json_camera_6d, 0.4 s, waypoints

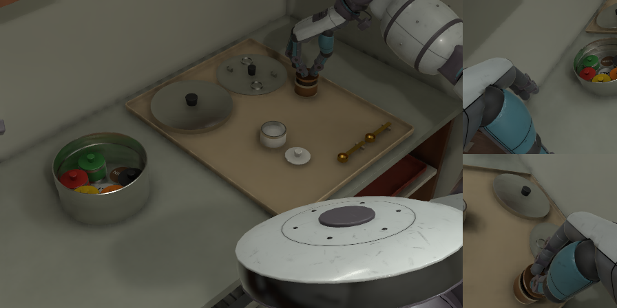R 190 -209 1695, 0 75 66, -98 -13 14, 4, tips 22 47 153, 30 68 154, 6 75 155. L -422 42 1135, 0 75 66, 25 64 -73, 119, tips 21 14 152, 30 -130 154, 6 -130 154. Base. Camera 1047, 0 -75 -66
{"right": {"position": [0.190, -0.209, 1.695], "rotation": [-0.193, 0.651, -0.734, -0.981, -0.131, 0.142], "gripper": 0.004, "thumb": [0.022, 0.047, 0.153], "index": [0.030, 0.068, 0.154], "middle": [0.006, 0.075, 0.155]}, "left": {"position": [-0.422, 0.042, 1.135], "rotation": [0.968, -0.161, 0.190, 0.249, 0.640, -0.727], "gripper": 0.119, "thumb": [0.021, 0.014, 0.152], "index": [0.030, -0.130, 0.154], "middle": [0.006, -0.130, 0.154]}, "base": [0.000, 0.000, 0.000]}

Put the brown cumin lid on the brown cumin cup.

{"right": {"position": [0.190, -0.204, 1.701], "rotation": [-0.194, 0.651, -0.734, -0.981, -0.131, 0.143], "gripper": 0.000, "thumb": [0.023, 0.057, 0.150], "index": [0.030, 0.064, 0.152], "middle": [0.006, 0.069, 0.152]}, "left": {"position": [-0.422, 0.042, 1.135], "rotation": [0.968, -0.161, 0.190, 0.249, 0.639, -0.727], "gripper": 0.119, "thumb": [0.021, 0.014, 0.152], "index": [0.030, -0.130, 0.154], "middle": [0.006, -0.130, 0.154]}, "base": [0.000, 0.000, 0.000]}
